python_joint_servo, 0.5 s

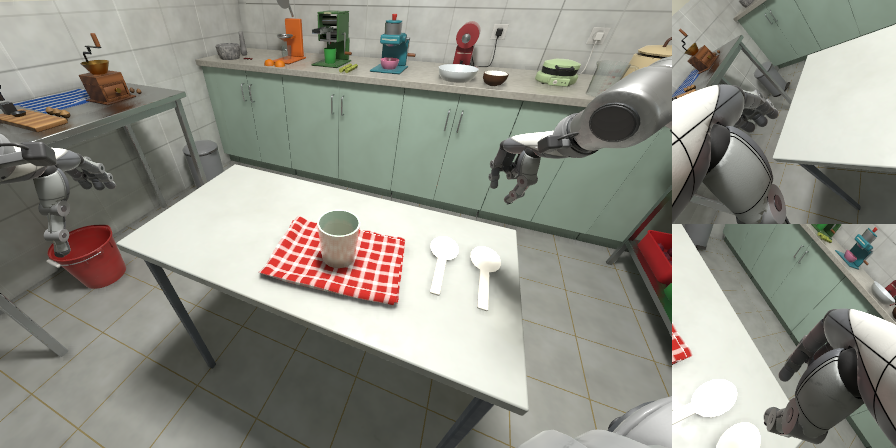R joints -23 88 43 111 -101 72 -153, 469 -520 222, 8 -2 -100, 98 -20 8, 18, tips 15 27 134, 17 75 135, 7 47 80, -11 43 71. L joints 77 72 -59 130 63 -78 70, 619 201 252, 8 -1 -100, -99 14 -8, 104, tips 7 26 126, 25 -127 126, 6 -128 126, -12 -128 122. Torso joints 583. Head -21 39. Camera 133 -32 533, 72 -28 -63, -36 -93 0
right.servo_j([-0.401, 1.543, 0.749, 1.942, -1.764, 1.254, -2.672])
right.gripper.move(0.018)
right.move_thumb(0.015, 0.027, 0.134)
right.move_index(0.017, 0.075, 0.135)
right.move_middle(0.007, 0.047, 0.080)
right.move_ring(-0.011, 0.043, 0.071)
left.servo_j([1.350, 1.259, -1.037, 2.264, 1.098, -1.353, 1.228])
left.gripper.move(0.104)
left.move_thumb(0.007, 0.026, 0.126)
left.move_index(0.025, -0.127, 0.126)
left.move_middle(0.006, -0.128, 0.126)
left.move_ring(-0.012, -0.128, 0.122)
torso.move(0.583)
head.move(-0.372, 0.681)

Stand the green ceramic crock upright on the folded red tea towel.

finish()
